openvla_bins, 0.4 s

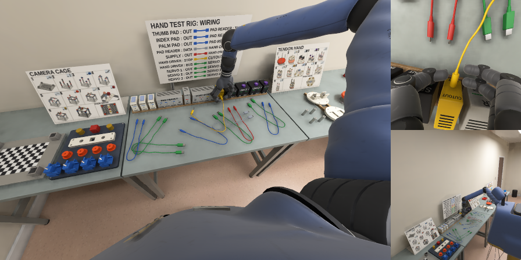R 182 -211 899, 2 62 79, -93 30 -22, 29, tips 0 -26 158, 15 25 160, -15 25 160. Base. Head -12 52. Camera 618, 0 -61 -79

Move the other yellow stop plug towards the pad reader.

128 123 115 128 128 129 48 128 128 128 128 128 128 128 128 128 128 128 128 128 128
